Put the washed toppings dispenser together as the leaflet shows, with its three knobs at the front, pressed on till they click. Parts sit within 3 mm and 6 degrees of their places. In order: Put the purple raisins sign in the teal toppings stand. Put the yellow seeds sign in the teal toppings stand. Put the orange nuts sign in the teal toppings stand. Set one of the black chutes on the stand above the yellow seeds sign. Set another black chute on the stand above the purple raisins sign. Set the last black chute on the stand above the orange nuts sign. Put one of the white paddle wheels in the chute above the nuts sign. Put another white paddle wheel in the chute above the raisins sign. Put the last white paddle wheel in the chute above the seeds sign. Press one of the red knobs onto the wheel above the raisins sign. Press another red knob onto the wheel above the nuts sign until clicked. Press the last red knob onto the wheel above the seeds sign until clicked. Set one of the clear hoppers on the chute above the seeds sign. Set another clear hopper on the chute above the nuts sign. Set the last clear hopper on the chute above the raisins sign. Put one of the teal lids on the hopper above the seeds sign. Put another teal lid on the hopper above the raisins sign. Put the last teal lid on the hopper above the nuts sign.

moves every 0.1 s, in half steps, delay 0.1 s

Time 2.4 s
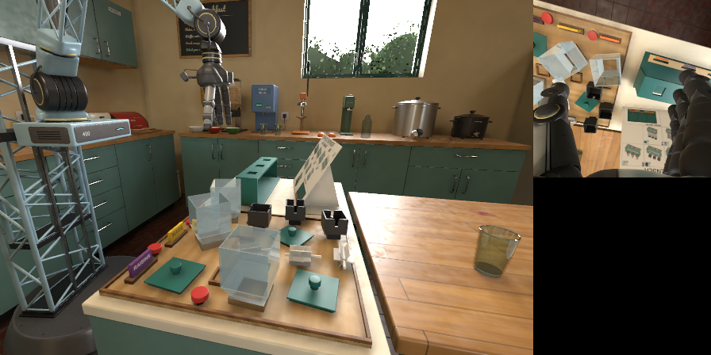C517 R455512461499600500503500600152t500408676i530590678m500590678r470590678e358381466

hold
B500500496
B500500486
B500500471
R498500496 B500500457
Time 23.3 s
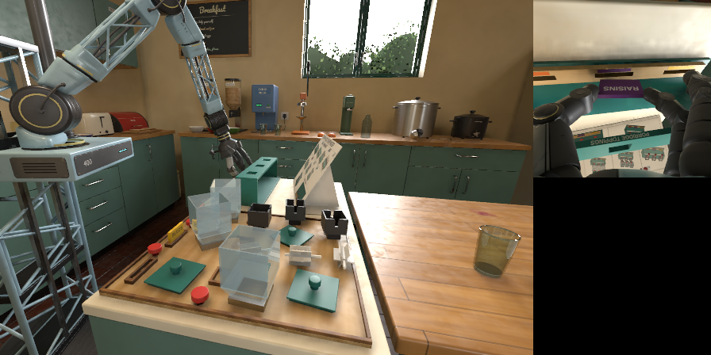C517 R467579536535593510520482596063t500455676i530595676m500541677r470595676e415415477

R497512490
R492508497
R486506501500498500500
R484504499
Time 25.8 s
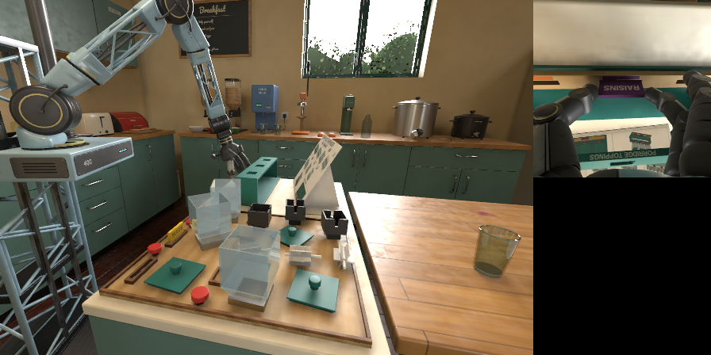C517 R467584535533594501522491597068t500453676i530595676m500544678r470595676e420420480

Rt500493500i500510495m500506500r500510495
Rt500492500i500517491m500508500r500517491
Rt500495500i500517490m500506500r500517490
Rt500499500i500516489m500502500r500516489
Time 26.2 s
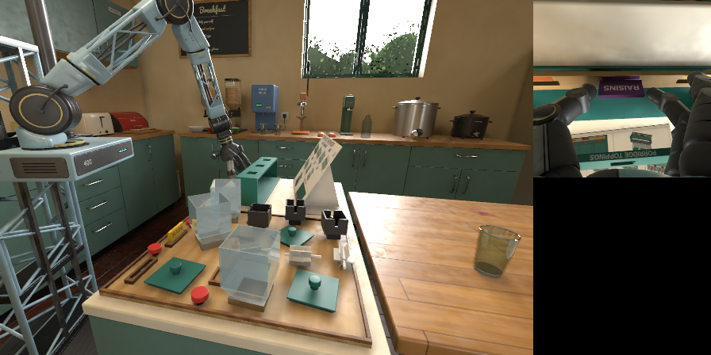C517 R467584535533594501523491597077t500448676i530604672m500549678r470604672e420420480

Ri500513490r500513490
Rt500501500i500510492r500510492
Ri500506495r500506495
hold
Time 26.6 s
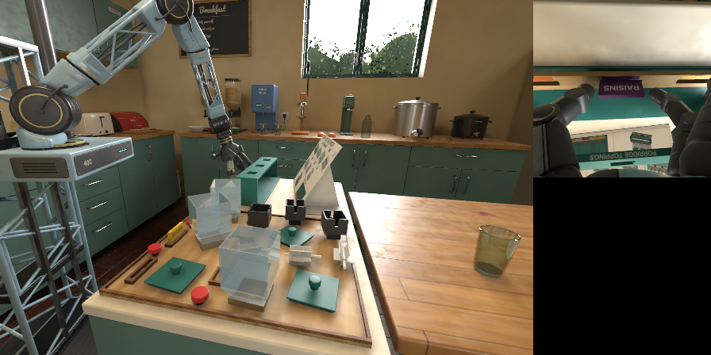C517 R467584535533594501523491597081t500446676i530621660m500551678r470621660e420420480

Ri500502498r500502498
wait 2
R500472500t500501500
R500440500
R498408496
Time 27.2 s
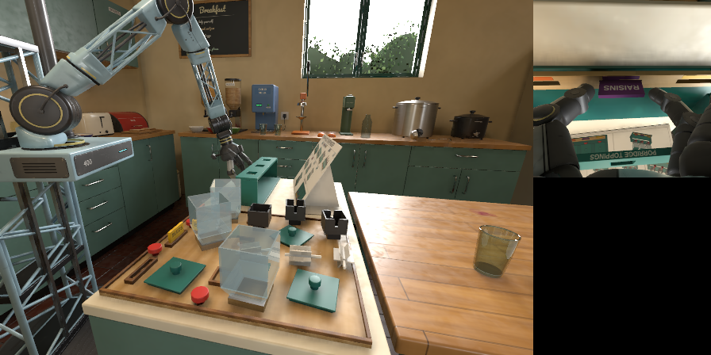C517 R467581535533594501523491597081t500447676i530624657m500551678r470624657e418417477

R497398488
R491408459500500504500
R481428428497500508500
R473454404497500510500e466456417
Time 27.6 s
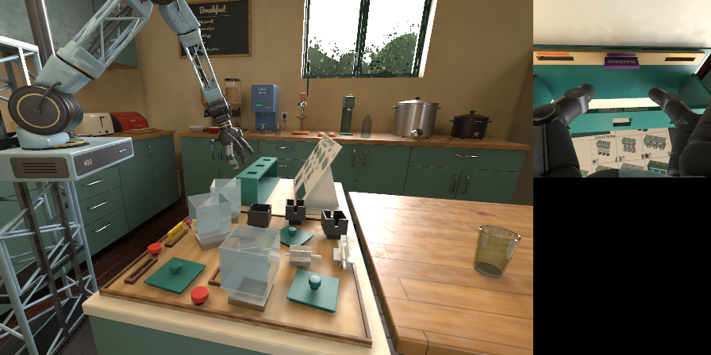C517 R466564532533595501523491597081t500447676i530625657m500551678r470625657e411408468

R469474394497498510500e467462422
R468486387495498510500e469468428
R468486387495500510500e467470431
R468486387495500510500
